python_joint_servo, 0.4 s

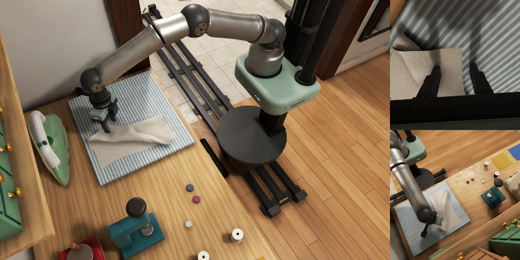R joints 0 57 -1 54 2 68 41, 733 1 35, 2 2 -100, -67 -74 -3, 46. Torso joints 403. Camera 753 709 916, -26 -50 -82, -88 48 -1
arm.servo_j([-0.004, 0.991, -0.018, 0.940, 0.037, 1.192, 0.714])
arm.gripper.move(0.046)
torso.move(0.403)

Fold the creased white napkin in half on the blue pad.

arm.servo_j([-0.007, 1.007, -0.020, 0.940, 0.035, 1.178, 0.716])
